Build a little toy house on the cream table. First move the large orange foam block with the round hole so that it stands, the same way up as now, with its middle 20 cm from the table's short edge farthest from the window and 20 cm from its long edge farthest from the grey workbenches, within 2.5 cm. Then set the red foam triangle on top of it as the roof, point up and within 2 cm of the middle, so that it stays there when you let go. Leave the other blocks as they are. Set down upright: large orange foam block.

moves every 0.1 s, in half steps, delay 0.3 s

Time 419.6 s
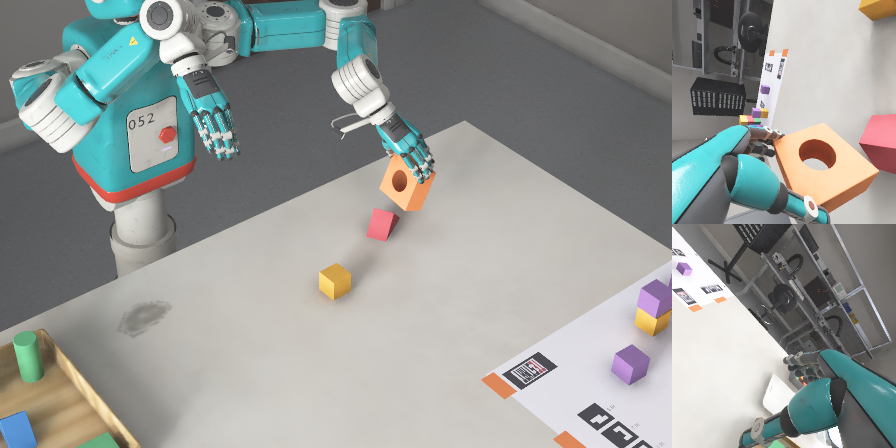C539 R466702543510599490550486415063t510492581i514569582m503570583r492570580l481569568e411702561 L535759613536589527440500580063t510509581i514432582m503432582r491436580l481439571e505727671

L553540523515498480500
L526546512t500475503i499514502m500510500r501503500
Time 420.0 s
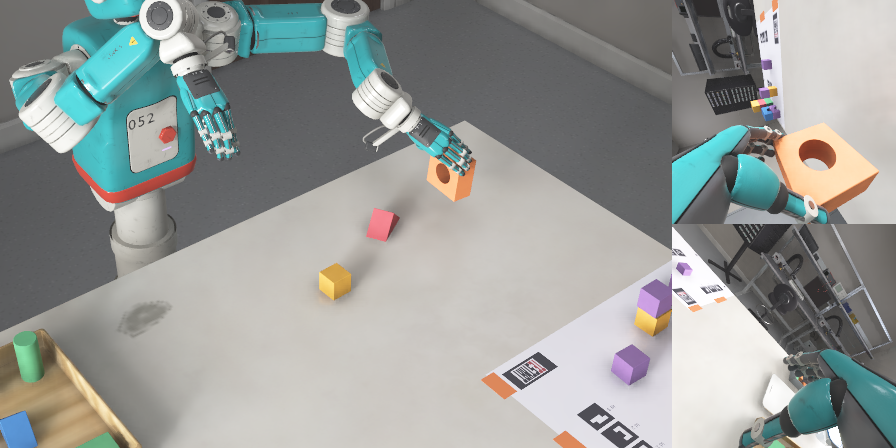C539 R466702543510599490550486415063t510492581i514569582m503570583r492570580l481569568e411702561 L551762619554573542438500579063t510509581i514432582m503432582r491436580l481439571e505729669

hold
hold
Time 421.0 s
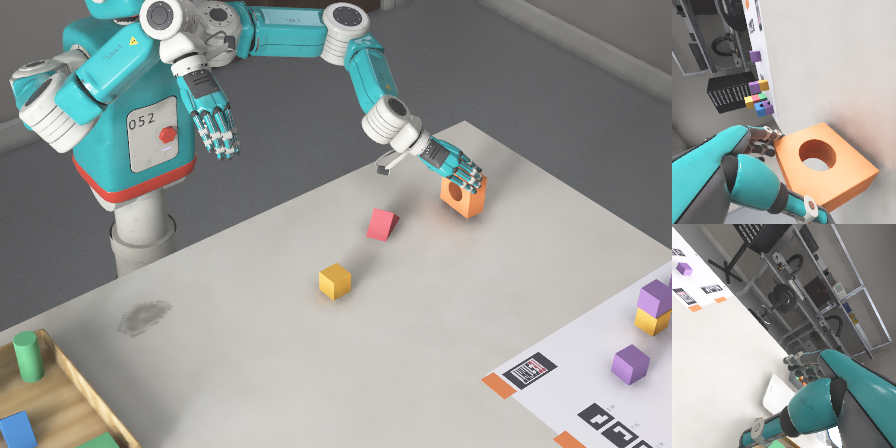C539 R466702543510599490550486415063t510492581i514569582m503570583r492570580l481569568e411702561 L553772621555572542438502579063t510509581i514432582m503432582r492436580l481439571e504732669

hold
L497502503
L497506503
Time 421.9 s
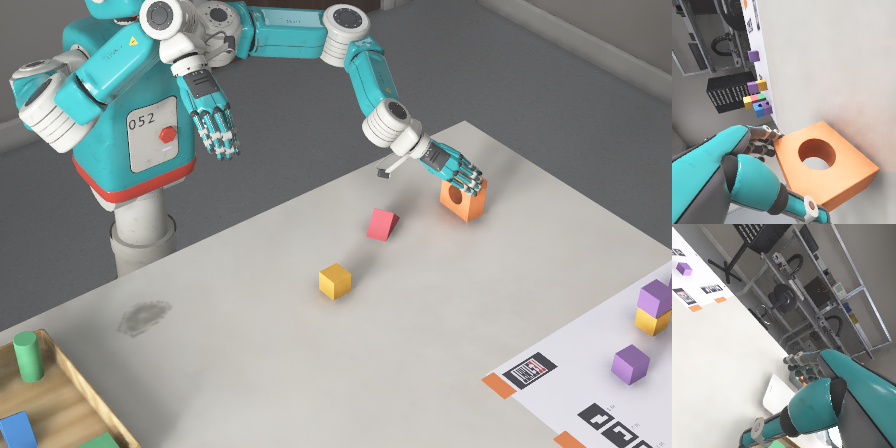C539 R466702543510599490550486415063t510492581i514569582m503570583r492570580l481569568e411702561 L553773621555572542438502578063t510509581i514432582m502432582r491436580l481439571e505732669

hold
hold
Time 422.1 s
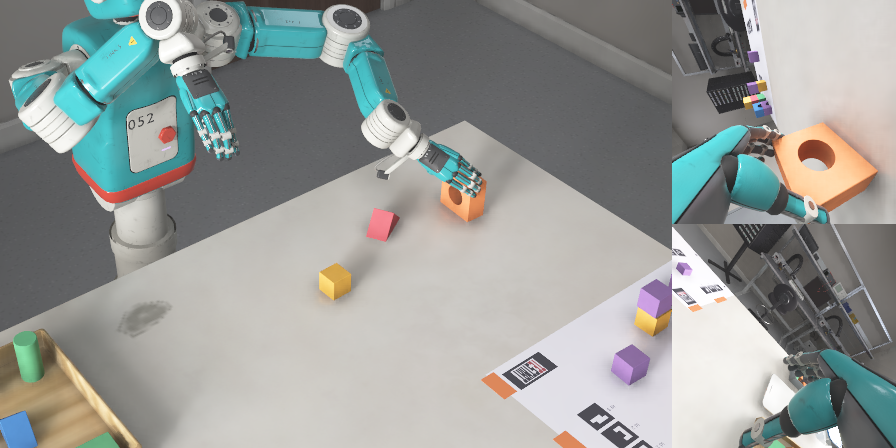C539 R466702543510599490550486415063t510492581i514569582m503570583r492570580l481569568e411702561 L553774621556572542438502579063t509508581i513432582m502431582r491435580l481439571e505732669

L496498501
hold
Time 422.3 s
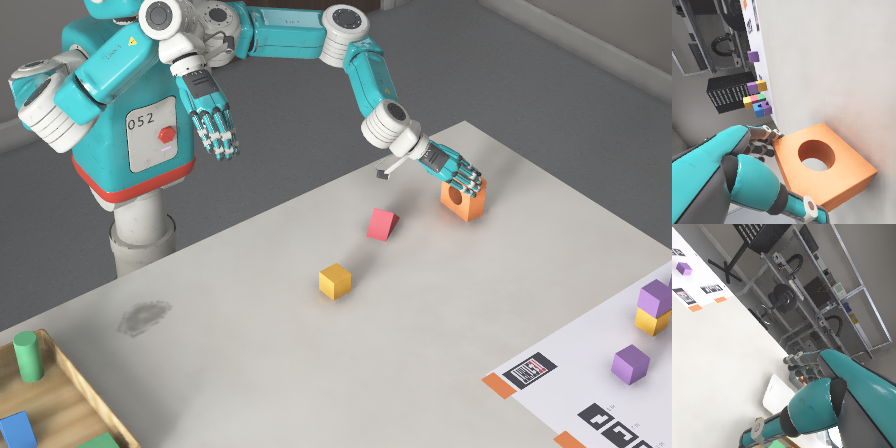C539 R466702543510599490550487415063t510492581i514569582m503570583r492570580l481569568e411702561 L553773621555572542438502578063t510509581i514432582m502432582r491436581l481439571e505732669

hold
L496500501t500487503i500508502m501507501r500502500
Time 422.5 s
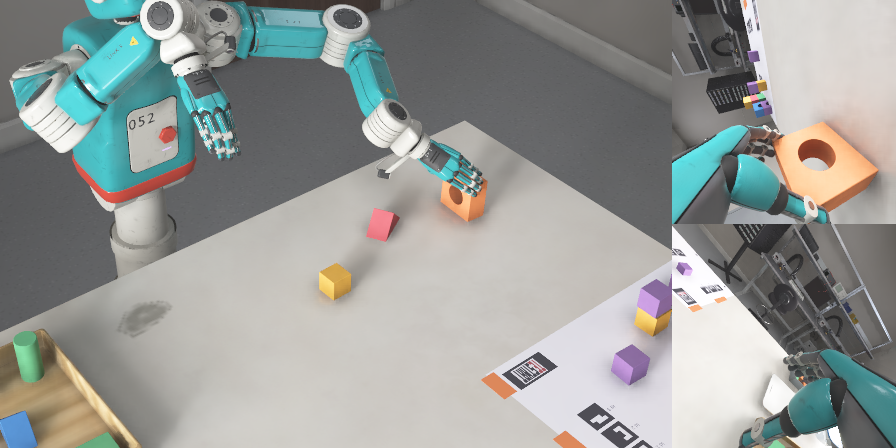C539 R466702543510599490550486415063t510492581i514569582m503570583r492570580l481569568e411702561 L553773621555572542438502578063t510508581i514432582m502432582r491436581l481439571e505732669

Lt500498500i500501500m500501500r500501500
Lt500502499i500498500m500498500r500498500l500498499
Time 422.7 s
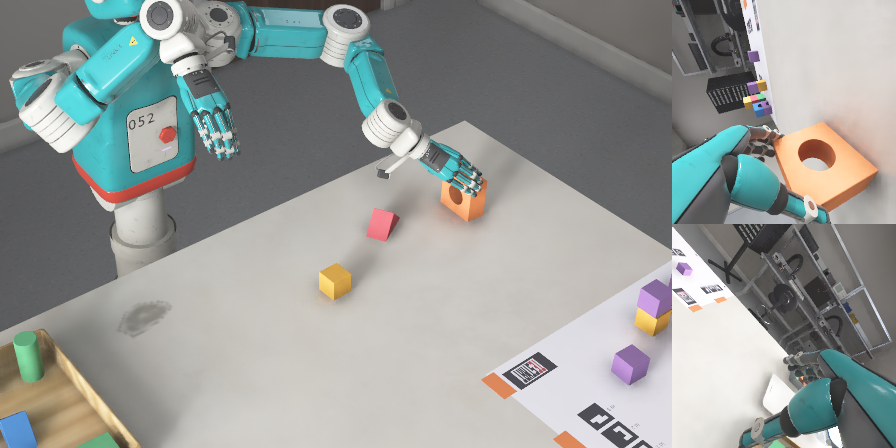C539 R466702543510599490550486415063t510492581i514569582m503570583r492570580l481569568e411702561 L553773621555572542438502578063t510508581i514432582m502432582r491436581l481439571e505732669

L497496503t500503498i500496499m500496499r500496500l500496499
L496494501t500506497i500493497m500491496r500488497l500492496
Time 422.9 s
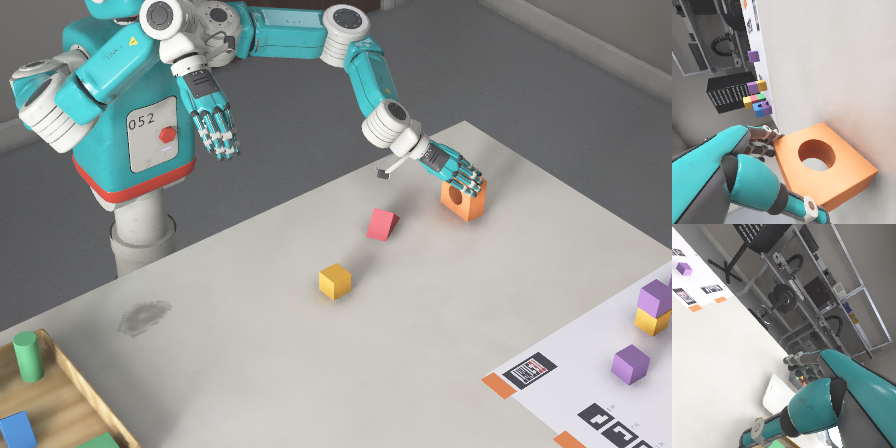C539 R466702543510599490550486415063t510492581i514569582m503570583r492570580l481569568e411702561 L553773621555572542438502579063t510510581i514432582m503431582r491436581l481439571e504732669

L494488500t499509494i500489493m500490494r501485493l499484490
L486472496498498504500t500506497i500492495m500493496r501489494l500487491
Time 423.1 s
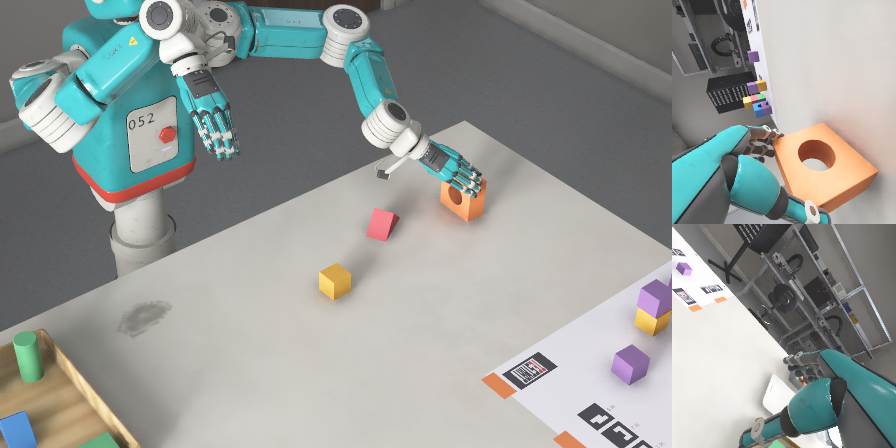C539 R466702543510599490550486415063t510492581i514569582m503570583r492570580l481569568e411702561 L553773621555572542438502579063t510511580i514429581m502429582r491434581l482438571e504732669

L474458493492492509500t500502498i500496497
L458466488483482520500
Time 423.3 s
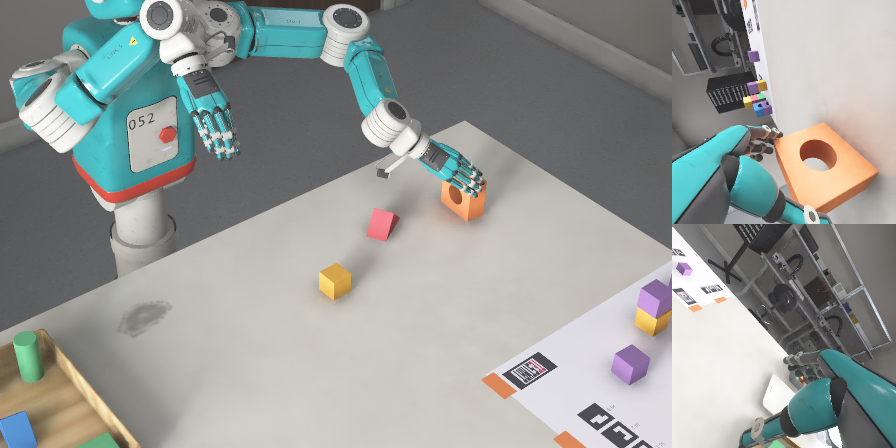C539 R466702543510599490550486415063t510492581i514569582m503570583r492570580l481569568e411702561 L553772621555572542438502579063t510516577i514424579m502423579r491425578l481431567e504732669

L445486484473474530500
L441498482467470533500
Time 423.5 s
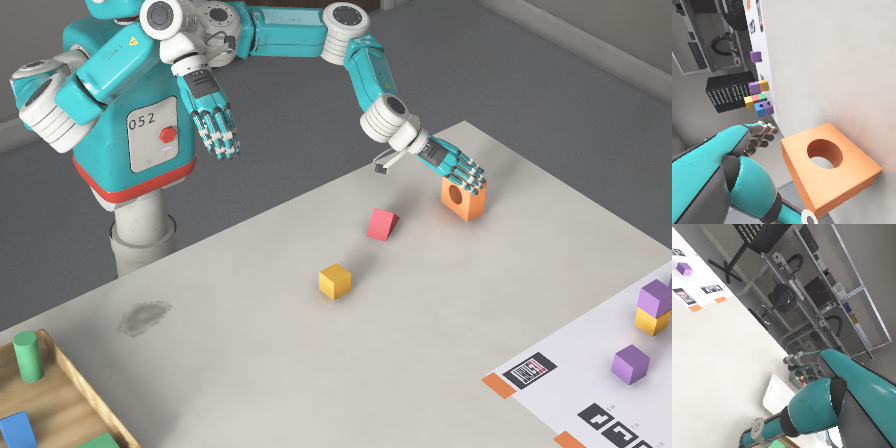C539 R466702543510599490550486415063t510492581i514569582m503570583r492570580l481569568e411702561 L551768620552575541436502577063t510518576i514420576m502420577r492420575l481423561e504731670

L441504482464468532500
L441508482463468531500
